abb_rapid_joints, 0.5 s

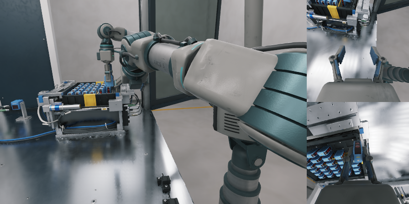R joints -30 146 44 67 -48 97 27, 557 -328 285, 0 1 -100, 15 99 1, 21. L joints 127 39 -92 107 132 -45 -18, 459 -34 294, 10 -81 -57, -99 -12 0, 70. Torso joints 246. Base. Camera 465 558 413, -14 -95 -28, -99 15 -1
T_ROB_R: MoveAbsJ [-30.0,146.3,44.4,66.8,-48.4,97.3,27.0], vmax, fine, tool0;
T_ROB_R: g_MoveTo 20.7;
T_ROB_L: MoveAbsJ [127.2,39.2,-92.3,107.3,131.9,-45.4,-18.4], vmax, fine, tool0;
T_ROB_L: g_MoveTo 69.8;
Set_torso [245.9];
Set_base [0.0,0.0,0.0];

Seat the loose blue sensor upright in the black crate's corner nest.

T_ROB_R: MoveAbsJ [-31.5,146.3,44.1,63.9,-49.2,97.7,45.3], vmax, fine, tool0;
T_ROB_R: g_MoveTo 0.0;
Set_base [0.0,-0.1,0.0];
